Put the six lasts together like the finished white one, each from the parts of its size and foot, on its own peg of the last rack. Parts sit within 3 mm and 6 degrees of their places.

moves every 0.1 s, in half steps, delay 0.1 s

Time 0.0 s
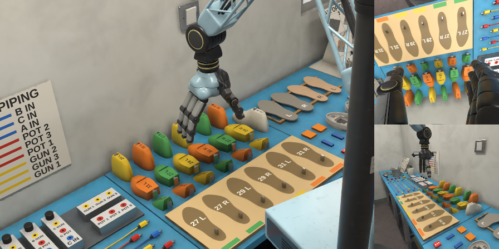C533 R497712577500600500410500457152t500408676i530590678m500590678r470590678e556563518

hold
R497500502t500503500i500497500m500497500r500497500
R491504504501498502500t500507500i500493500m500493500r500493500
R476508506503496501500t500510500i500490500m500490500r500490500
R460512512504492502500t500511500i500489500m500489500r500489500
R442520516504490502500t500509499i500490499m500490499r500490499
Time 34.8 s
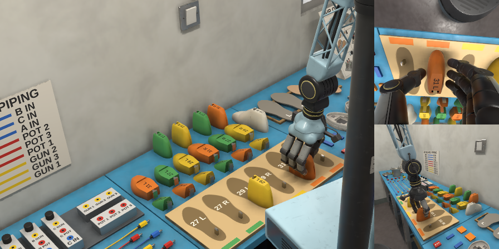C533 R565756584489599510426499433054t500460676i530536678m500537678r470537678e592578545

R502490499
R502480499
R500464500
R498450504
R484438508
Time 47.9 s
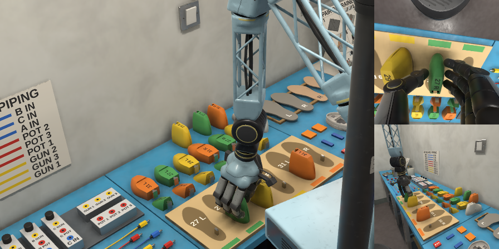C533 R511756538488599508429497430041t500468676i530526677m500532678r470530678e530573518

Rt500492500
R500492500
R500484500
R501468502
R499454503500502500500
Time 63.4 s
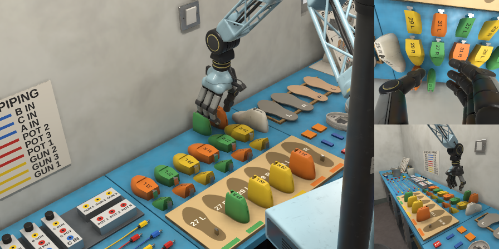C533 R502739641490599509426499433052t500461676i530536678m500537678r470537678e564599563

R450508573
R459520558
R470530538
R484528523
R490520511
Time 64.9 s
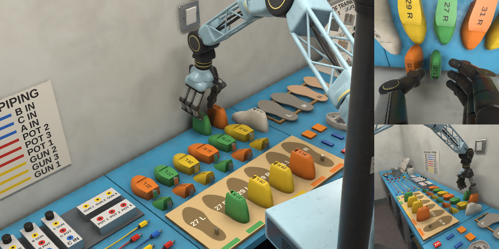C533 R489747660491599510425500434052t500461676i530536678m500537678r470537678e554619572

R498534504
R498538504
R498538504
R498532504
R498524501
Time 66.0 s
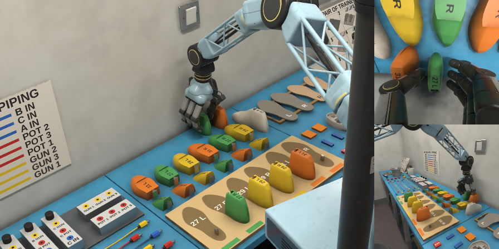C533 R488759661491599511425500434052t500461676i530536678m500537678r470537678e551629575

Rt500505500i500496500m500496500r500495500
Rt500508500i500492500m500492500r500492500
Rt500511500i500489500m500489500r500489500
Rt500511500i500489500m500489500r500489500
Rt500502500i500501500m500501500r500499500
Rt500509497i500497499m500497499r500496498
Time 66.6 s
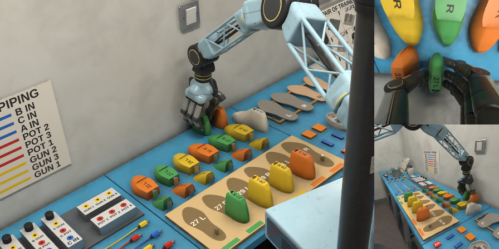C533 R488759661491599510425500434032t500471676i530525678m500526678r470526678e551629575

Rt500517494i500494498m500492498r500492497
Rt500522492i500489497m500488497r500488496
Rt500519493i500492498
Rt500519493i500493498m500485496r500486496
Rt500519493i500493498
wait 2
R502492499
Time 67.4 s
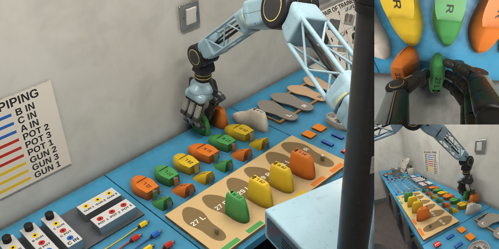C533 R488759661491599510425500434029t500474675i530522676m500527678r470526677e551629575

R502484499
R500468500
R499456498
R501438494
R502430489
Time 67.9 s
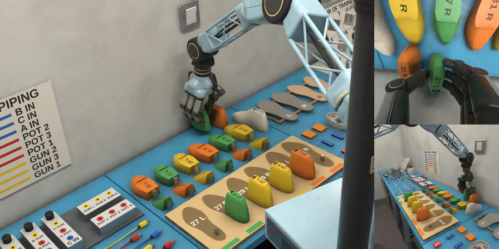C533 R488752661491599511425500434029t500474675i530522676m500527678r470526677e552625574

R497432469
R492446443
R487468421
R485488407
R486500402
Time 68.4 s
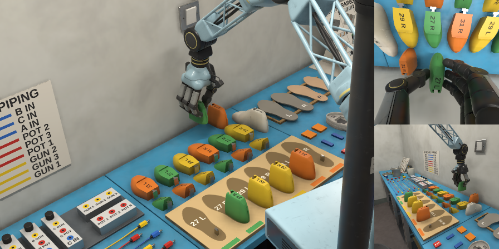C533 R486739647491599511425500434029t500474675i530522676m500527678r470526677e554608566

R486502402
R487498403
R486496402
R483494401
R483494404
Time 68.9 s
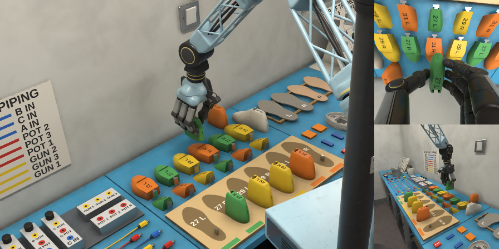C533 R482739621491599511425501434029t500474675i530522676m500527678r470525677e550594555

R481496405
R483498404
R482500402
R482500402500500500500
R483498401
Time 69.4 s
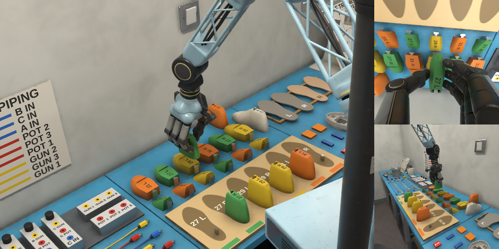C533 R477739595491599511425500434029t500474675i530522676m500527678r470525677e544584543

R486498402
R486500402
R483502401499502498500
R483500401
R488498401
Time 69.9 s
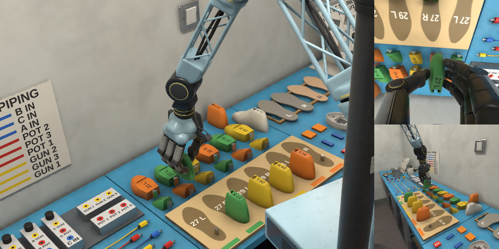C533 R473739569491599512424501435029t500474675i530522676m500527678r470525677e537576528

R499502403
R512504404
R528504408
R543500412
R555502419
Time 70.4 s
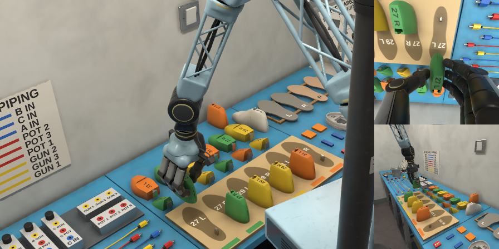C533 R475740543491599512424501435029t500475675i530522676m500527678r470525677e531570513

R561506425
R556514435
R547522448
R533530462
R522532476
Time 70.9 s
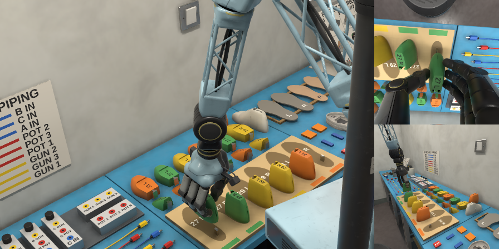C533 R489744526491599511424501435029t500475675i530522676m500527678r470525677e529565500

R514526484
R506516491
R504506495m500485495r500488497
hold
hold
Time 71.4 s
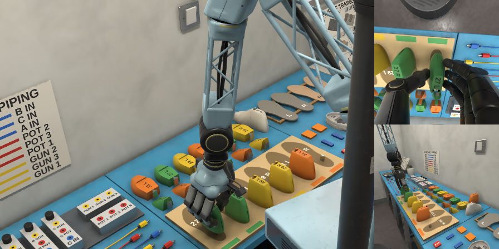C533 R492749523491599511424501435029t500475675i530522676m500527678r470525678e522568497

hold
R500502500
R502504499498498501500
R502504499
R502504499499498503500
R500504500499498503500
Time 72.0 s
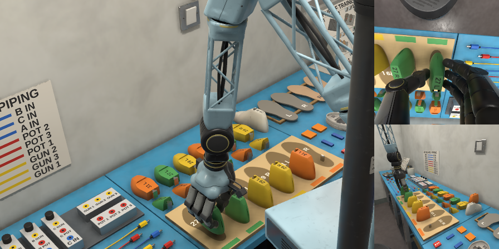C533 R492749522491599510425500434029t500475675i530522676m500527678r470525678e522569498

R500506500
R501506502
R502506499
R502508499
R502510499
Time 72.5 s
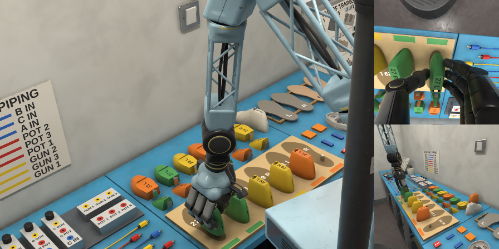C533 R492751522489599510426499433029t500475675i530522676m500527678r470525678e521570498

hold
R502510499
hold
Rt500518494m500484495r500487496
hold
R502506499
R503502501
R501496502
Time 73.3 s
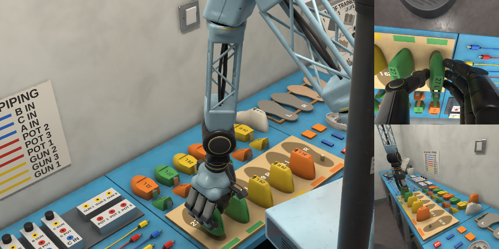C533 R492751522489599510426499433029t500475675i530521676m500527678r470525678e520570498

R500492500
R500492500
hold
hold
hold
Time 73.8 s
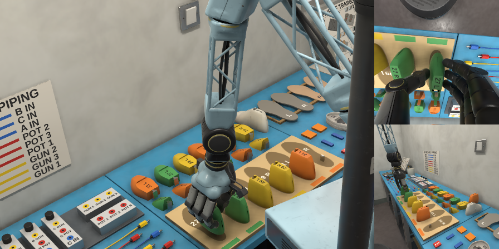C533 R492749522490599510426499433029t500474675i530521676m500527678r470525678e522569498

R501500502500498500500
R502500503498496501500
R505500504498494501500
R505500504498494501500
hold
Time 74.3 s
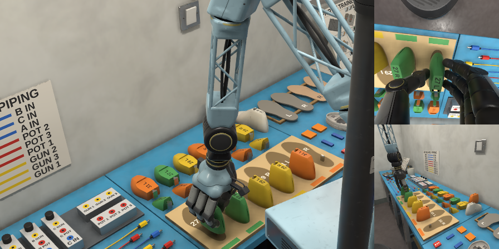C533 R493750523489599509428498431029t500474675i530521676m500527678r470525678e523569500

hold
R501502502
R501504502
R500506500
R499506498
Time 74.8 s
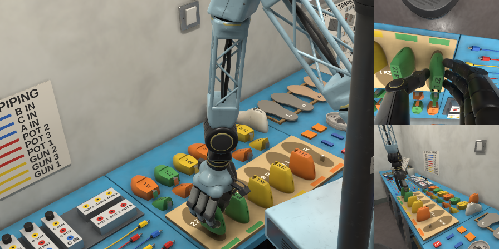C533 R493751523489599509428498430029t500474675i530521676m500527678r470525678e523569502

R500506500
R500506500
R502506499
R502504499
hold
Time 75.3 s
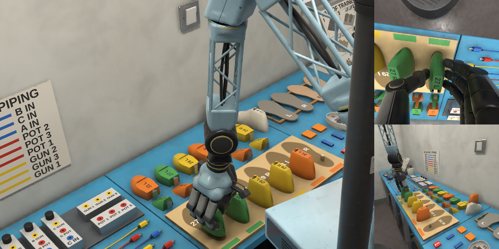C533 R493752523489599508428498430029t500474675i530521676m500527678r470525678e521571502

hold
hold
R500506500
R500512500
R500514500
R502512499
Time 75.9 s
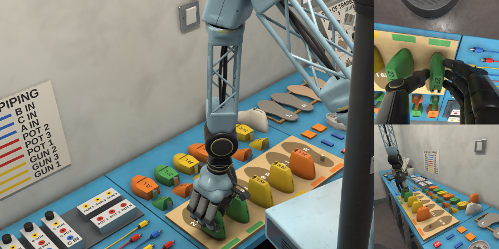C533 R492754523489599509428498430029t500474675i530521676m500527678r470525678e519572502

R503512501
R503512501
R502508499
hold
R500508500500500500500
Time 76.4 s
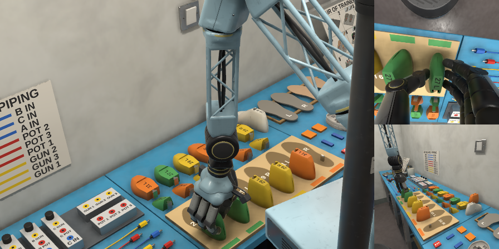C533 R493756523488599509428498430029t500474675i530521676m500527678r470525678e516574501

hold
Rt500514495i500496499m500488496r500491497
Rt500505499i500499500m500496499r500497499
R500506500t500499500i500501500m500501500r500501500
R500504500
R500502500t500499500i500501500m500501500r500501500
Rt500499500i500501500
Rt500497500i500503500m500503500r500503500
Rt500492500i500510501m500507500r500508500
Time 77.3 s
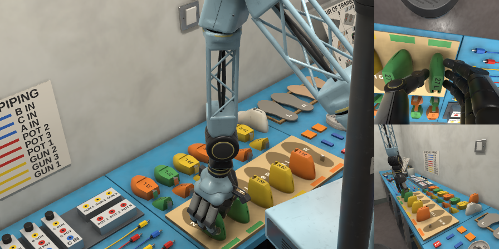C533 R493756523488599509428498430034t500472675i530523676m500529678r470527678e516574501

Rt500487500i500514501m500511500r500511500
Rt500487500i500515501m500512500r500512500
Rt500491501m500507500r500508500
Ri500506501m500503500
R500492500
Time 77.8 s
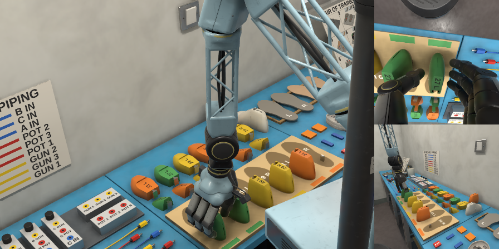C533 R493756523488599509428498430059t500458676i530539677m500541678r470540678e516574501

R500482500t500499500
R502466499
R503454501
R502442511
R505436526500502500500e586458511
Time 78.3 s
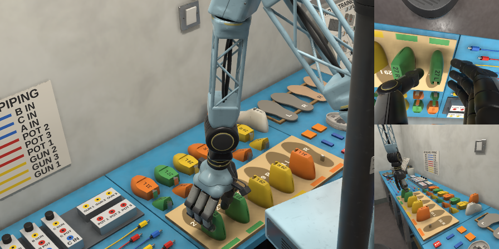C533 R493748523488599509428498430061t500457676i530541678m500541678r470541678e524569501

R505446549
R505470573e549492539
R507492596499502498500
R506500601
R509502602
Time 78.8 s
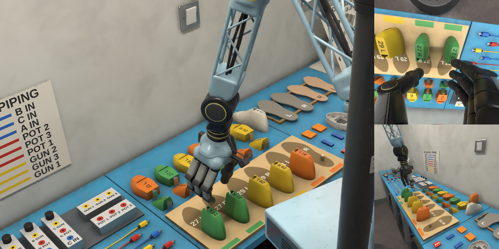C533 R494739541489599509427498431061t500457676i530541678m500541678r470541678e540564509

R510502601
R511502598
R511502598503502501500
R509502599
R509502602502502499500
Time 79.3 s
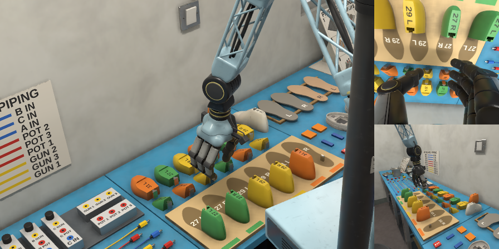C533 R497739568489599509427498432061t500457676i530541678m500541678r470541678e549569526

R510500601
R510498601500502500500
R510496601
R509496599
R508498597503502501500
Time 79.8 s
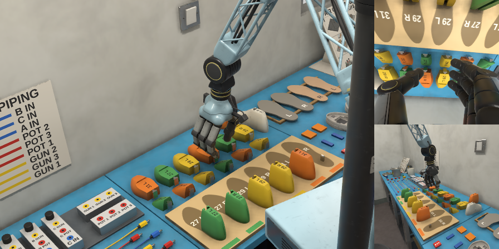C533 R500739595490599509426499433061t500457676i530541678m500541678r470541678e556577540

R508500597
R509500599
R512498599502502499500
R514498598
R513500597
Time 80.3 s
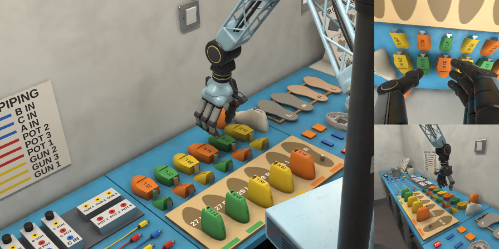C533 R503739621491599510425499434061t500457676i530541678m500541678r470541678e562587552

R513500597503502501500
R510500596e502546537
R508500597
R507502598
R508504597502502499500
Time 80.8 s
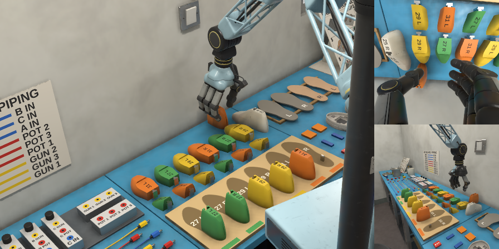C533 R506739648491599510425500434061t500457676i530541678m500541678r470541678e564599563

R508506593
R501514578503502501500
R495526558
R490530535
R489524519
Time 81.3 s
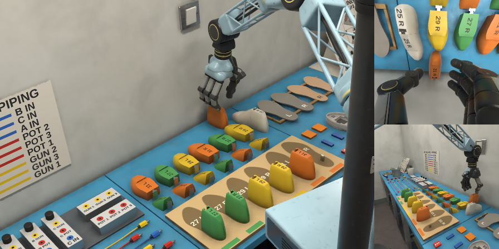C533 R506743668491599510424500435061t500457676i530541678m500541678r470541678e563617573

R492514510
R498506504
hold
hold
hold
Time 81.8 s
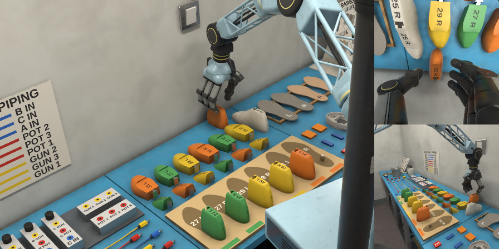C533 R505746670491599511424500435061t500457676i530541678m500541678r470541678e561621575

R498504501
R498510501
R497522502500502500500
R498530504
R498536504
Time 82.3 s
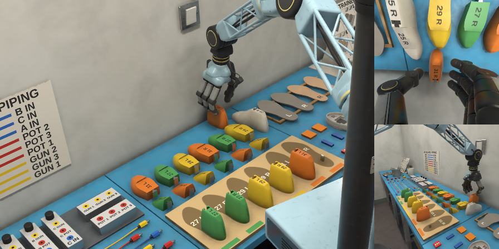C533 R504749670491599511423500436061t500457676i530541678m500541678r470541678e561623575

R499538506
R497536507
R497532507500502500500
R499522503
R501514502
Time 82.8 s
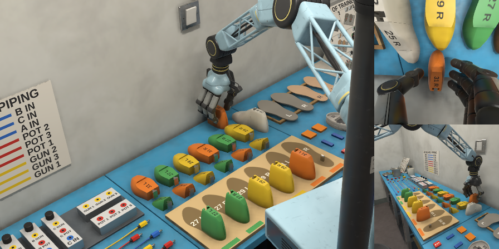C533 R504758672491599511423500437061t500457676i530541678m500541678r470541678e559630578

hold
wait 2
Rt500504500i500496500m500497500r500497500
Rt500507500i500493500m500493500r500493500
Rt500510500i500490500m500490500r500490500
Rt500512500i500489500m500489500r500488500
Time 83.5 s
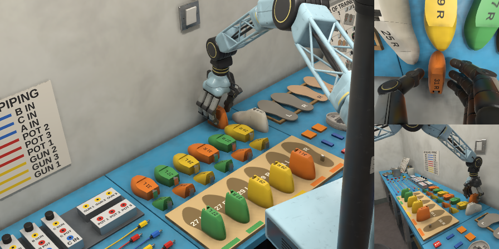C533 R504759672491599511423500437056t500459676i530538678m500539678r470539678e559631578

Rt500512500i500488500m500488500r500488500
Rt500505500i500498500m500497500r500498500
Rt500504498i500499499r500500499
Rt500513495i500497498m500495498r500496498
Rt500521492i500491497m500490497r500490497
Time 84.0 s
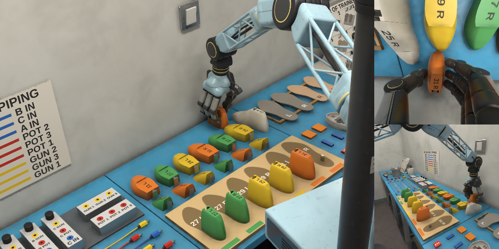C533 R504759672491599511423500437038t500469676i530528678m500530678r470529678e559631578

Rt500519493m500489497
Rt500520493i500490497m500485496r500486496
Ri500490497
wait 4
R499492498
R501482497
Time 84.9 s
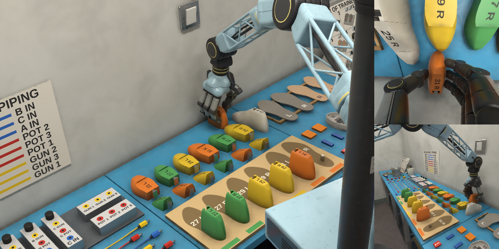C533 R504759672491599511423500437035t500472675i530525677m500530678r470529678e559631578

R501466497
R501452497
R502438496
R507428493500498500500
R529432479
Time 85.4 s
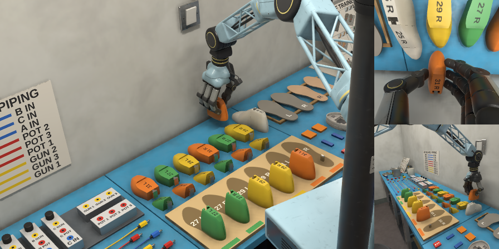C533 R504748671491599511423500437035t500472675i530525677m500530678r470529678e560625576

R552446459498498501500
R569470445
R578488440
R581500438
R581500438498498501500
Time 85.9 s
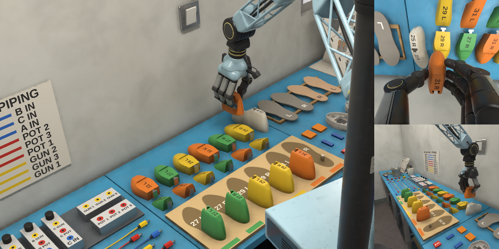C533 R520739659490599511424500436035t500472675i530525677m500530678r470529678e571606568

R580500436
R580498436497498499500
R580498436
R580496436
R580498436498498501500
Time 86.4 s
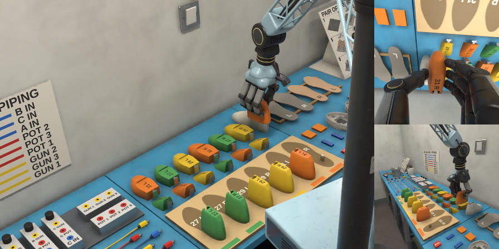C533 R541739642490599511424500435035t500472675i530525677m500530678r470528678e586593560

R580498436
R579500434
R577502431
R572504427497498499500
R570506424
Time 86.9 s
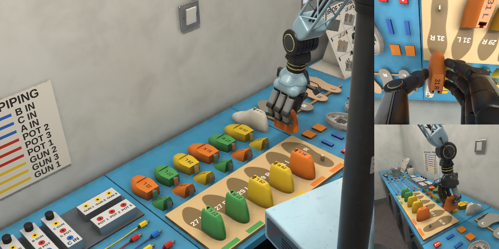C533 R562739624489599511425499434035t500472675i530525677m500530678r470528678e599583550

R569504422
R567506423
R560512435498498501500
R548524445
R534530461
